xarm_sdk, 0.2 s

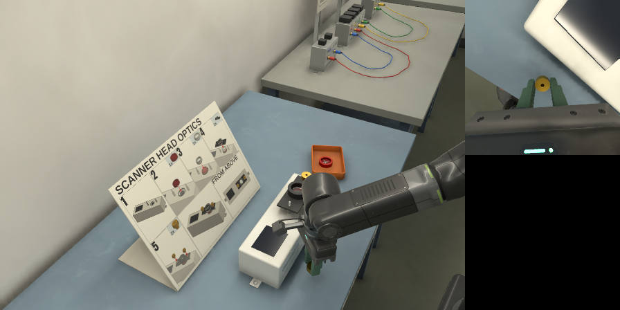R 445 212 852, 0 0 -100, 79 -62 0, 26. Base. Camera 196 796 1666, 50 -61 -62, -79 -62 -3
arm.set_servo_cartesian([444.9, 211.7, 852.0, -179.8, 0.2, 51.8])
arm.set_gripper_position(201)
base.move(0.0, 0.0, 0.0)

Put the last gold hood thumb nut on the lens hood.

arm.set_servo_cartesian([444.4, 211.3, 900.5, -179.8, 0.1, 69.3])
arm.set_gripper_position(0)
base.move(0.2, 0.0, 0.0)
